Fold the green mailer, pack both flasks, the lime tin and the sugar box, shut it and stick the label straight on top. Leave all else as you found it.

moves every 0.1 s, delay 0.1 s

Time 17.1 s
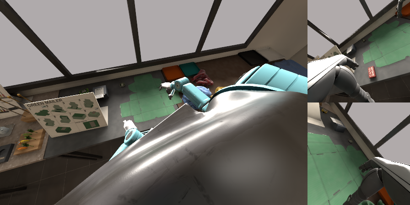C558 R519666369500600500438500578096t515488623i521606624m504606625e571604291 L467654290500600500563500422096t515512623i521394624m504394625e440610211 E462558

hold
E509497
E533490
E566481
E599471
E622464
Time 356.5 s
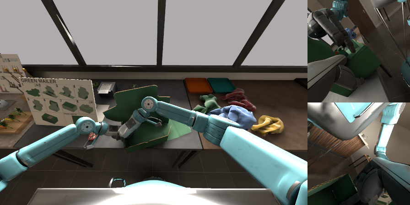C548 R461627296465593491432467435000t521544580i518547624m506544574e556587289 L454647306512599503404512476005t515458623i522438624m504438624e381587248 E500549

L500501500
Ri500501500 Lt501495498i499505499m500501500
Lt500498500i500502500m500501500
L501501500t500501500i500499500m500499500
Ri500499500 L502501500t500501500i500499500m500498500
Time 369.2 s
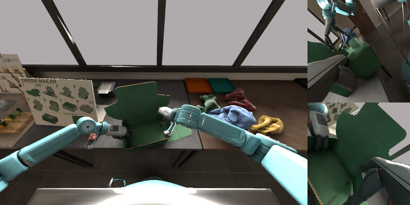C548 R511624319498600504453496588096t515487623i521605624m504606626e591592273 L455647306512599503404512476004t515460623i521441624m504441625e381588248 E500549

R516503510497518499500 Lt504480491i500511496m500507497
R512503507498514499500
R506501503499507499500
hold
R500500500
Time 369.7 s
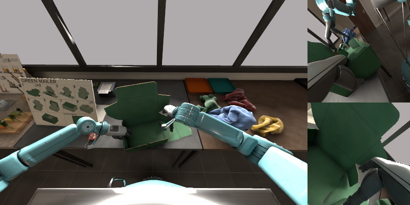C548 R516625323500600500475500597096t515487623i521605624m504606626e589594272 L455647306512599503404512476004t515459623i522441624m504441625e381588248 E500549

hold
R500503501500501500500
R501506502500502500500
R502508502501504500500
R503509502501505500500
R502507502
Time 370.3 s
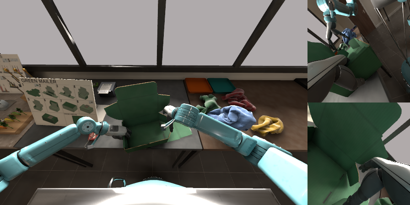C548 R517627323500600500478500597096t515487623i521605624m504606626e589595271 L455647306512599503404512476004t515459623i522441624m504441625e381588248 E500549

R501503501500501500500
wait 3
Lt502484493i499508497
Lt502486495i499507498m500506498
Lt502488495i500506498m500505498
Lt502489496
Li500505498m500505498
Lt501490496m500504498
Lt501490497i499504499
Lt501491497
hold
L500501500
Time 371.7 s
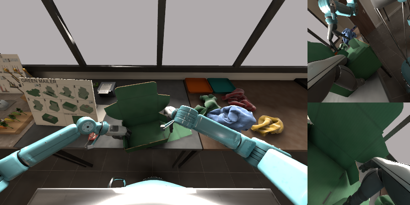C548 R517629324500600501480499598096t515487623i521605624m504606626e588596271 L455647306512599503404512476005t515460623i521440625m504440625e381588248 E500549

hold
Lm500504499
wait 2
R499502500
R499504500
R499506500499500500500
R500507500
hold
R500505499499500499500t501502501i501500500
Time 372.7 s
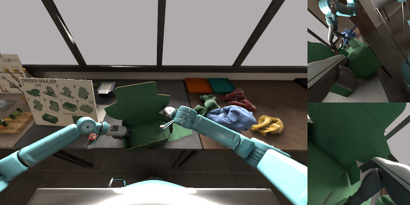C548 R517631324500600500480500598096t514486622i520606624m504606626e588596271 L455648306512599503404512476005t515460623i521440625m503440625e381588248 E500549

hold
Rt502503501
Rt502504501i501499500
Rt502507502m500496499
Rt502509503m500496500
